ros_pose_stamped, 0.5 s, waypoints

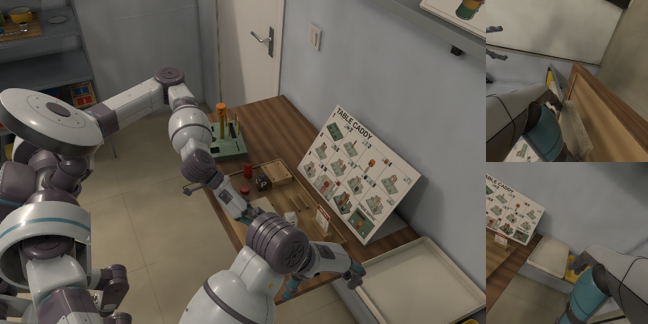R 675 -497 336, 0 0 -100, 100 0 0, 119, tips 21 -14 152, 30 130 154, 6 130 155. L 671 -62 89, 70 11 -71, -16 99 0, 71, tips 22 4 153, 22 -119 155, 9 -55 79. Camera 386 -908 1122, 21 71 -67, 96 -28 0
right_pose: {position: {x: 0.6752, y: -0.4969, z: 0.3364}, orientation: {x: -0.707, y: -0.707, z: 0.000, w: 0.000}}
right_gripper: {position: 0.1190}
right_thumb: {thumb_x: 0.0214, thumb_y: -0.0136, thumb_z: 0.1519}
right_index: {index_x: 0.0299, index_y: 0.1296, index_z: 0.1536}
right_middle: {middle_x: 0.0058, middle_y: 0.1303, middle_z: 0.1545}
left_pose: {position: {x: 0.6710, y: -0.0621, z: 0.0888}, orientation: {x: -0.073, y: 0.921, z: 0.030, w: 0.380}}
left_gripper: {position: 0.0707}
left_thumb: {thumb_x: 0.0216, thumb_y: 0.0043, thumb_z: 0.1531}
left_index: {index_x: 0.0217, index_y: -0.1189, index_z: 0.1545}
left_middle: {middle_x: 0.0088, middle_y: -0.0547, middle_z: 0.0787}

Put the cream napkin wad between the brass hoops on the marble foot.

right_pose: {position: {x: 0.6756, y: -0.4957, z: 0.3360}, orientation: {x: -0.707, y: -0.707, z: 0.000, w: 0.000}}
right_thumb: {thumb_x: 0.0213, thumb_y: -0.0134, thumb_z: 0.1520}
right_middle: {middle_x: 0.0057, middle_y: 0.1302, middle_z: 0.1545}
left_pose: {position: {x: 0.6715, y: -0.0602, z: 0.1008}, orientation: {x: -0.079, y: 0.952, z: 0.027, w: 0.294}}
left_gripper: {position: 0.0566}
left_thumb: {thumb_x: 0.0216, thumb_y: -0.0084, thumb_z: 0.1548}
left_index: {index_x: 0.0222, index_y: -0.1064, index_z: 0.1563}
left_middle: {middle_x: 0.0088, middle_y: -0.0548, middle_z: 0.0786}
